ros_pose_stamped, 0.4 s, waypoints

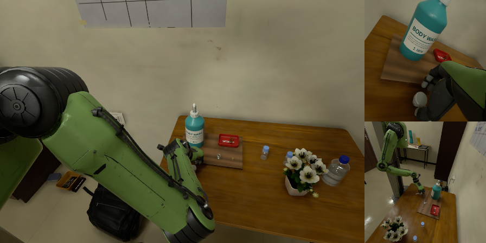R 345 -408 41, 0 0 -100, 72 -69 0, 46, tips 15 16 124, 24 77 125, 6 78 125, -10 40 66. Base. Camera -200 -377 729, 78 0 -62, -6 -100 -6
pose: {position: {x: 0.3454, y: -0.4081, z: 0.0408}, orientation: {x: -0.920, y: -0.392, z: 0.000, w: 0.001}}
gripper: {position: 0.0461}
thumb: {thumb_x: 0.0148, thumb_y: 0.0164, thumb_z: 0.1242}
index: {index_x: 0.0237, index_y: 0.0772, index_z: 0.1253}
middle: {middle_x: 0.0060, middle_y: 0.0777, middle_z: 0.1249}
ring: {ring_x: -0.0099, ring_y: 0.0403, ring_z: 0.0659}
base: {forward: 0.0000, left: 0.0000, turn_left: 0.000}

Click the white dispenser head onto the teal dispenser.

pose: {position: {x: 0.3469, y: -0.4085, z: 0.0285}, orientation: {x: -0.914, y: -0.406, z: 0.000, w: 0.001}}
gripper: {position: 0.0464}
thumb: {thumb_x: 0.0149, thumb_y: 0.0161, thumb_z: 0.1242}
index: {index_x: 0.0237, index_y: 0.0776, index_z: 0.1253}
middle: {middle_x: 0.0060, middle_y: 0.0777, middle_z: 0.1248}
ring: {ring_x: -0.0099, ring_y: 0.0402, ring_z: 0.0655}
base: {forward: 0.0003, left: 0.0000, turn_left: 0.000}
